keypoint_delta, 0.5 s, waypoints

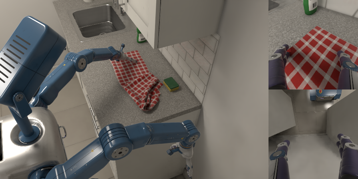R 202 1080 580, 0 100 0, -38 0 93, 126, tips 0 -75 146, 12 74 147, -12 74 147. L -75 1167 1451, 37 66 65, 84 6 -54, 126, tips 0 76 145, 12 -74 147, -12 -74 146. Camera 2095, -1 72 69, 100 2 0

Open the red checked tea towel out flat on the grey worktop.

R500500501501500500501500500 L504510504501485526491483509t500499500m500500501
